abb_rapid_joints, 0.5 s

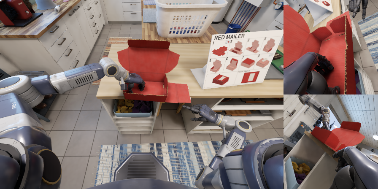R joints 95 13 -50 79 93 -104 -94, 381 -280 848, 39 62 -68, 36 58 73, 72, tips 15 -12 123, 15 106 124, 6 44 75, -10 40 66, -21 39 60. L joints 36 81 -95 90 88 -49 -13, 498 31 918, 0 0 -100, -42 91 0, 44, tips 15 -17 125, 21 -76 125, 4 -77 125, -12 -77 121, -28 -79 109. Torso joints 570. Base. Head 0 54. Camera 104 0 1425, 58 0 -81, 0 -100 0
T_ROB_R: MoveAbsJ [94.7,13.5,-49.7,78.9,93.4,-103.5,-94.0], vmax, fine, tool0;
T_ROB_R: g_MoveTo 71.6;
T_ROB_R: Set_thumb [14.7,-11.9,122.5];
T_ROB_R: Set_index [15.0,105.7,123.7];
T_ROB_R: Set_middle [6.4,43.8,74.6];
T_ROB_R: Set_ring [-9.7,40.0,66.5];
T_ROB_R: Set_little [-21.2,38.5,60.3];
T_ROB_L: MoveAbsJ [35.5,80.6,-94.8,90.1,88.3,-48.9,-13.2], vmax, fine, tool0;
T_ROB_L: g_MoveTo 44.3;
T_ROB_L: Set_thumb [15.3,-17.2,124.6];
T_ROB_L: Set_index [21.2,-76.3,125.4];
T_ROB_L: Set_middle [4.2,-76.6,125.1];
T_ROB_L: Set_ring [-12.1,-76.7,121.3];
T_ROB_L: Set_little [-27.5,-79.2,109.1];
Set_torso [570.4];
Set_base [0.0,0.0,0.0];
Set_head [0.0,54.3];

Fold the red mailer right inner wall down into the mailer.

T_ROB_R: MoveAbsJ [86.8,17.9,-49.4,78.6,97.3,-98.0,-90.3], vmax, fine, tool0;
T_ROB_R: g_MoveTo 72.0;
T_ROB_R: Set_index [15.0,105.8,123.9];
T_ROB_R: Set_middle [6.1,43.5,74.8];
T_ROB_R: Set_ring [-9.8,40.1,66.4];
T_ROB_R: Set_little [-20.6,38.5,60.9];
T_ROB_L: MoveAbsJ [35.7,79.8,-95.6,90.1,87.7,-48.2,-13.3], vmax, fine, tool0;
T_ROB_L: g_MoveTo 46.7;
T_ROB_L: Set_thumb [17.8,-16.2,124.4];
T_ROB_L: Set_index [21.4,-78.9,125.8];
T_ROB_L: Set_middle [4.2,-77.3,124.8];
T_ROB_L: Set_ring [-12.1,-76.5,121.3];
Set_base [0.0,0.1,0.0];
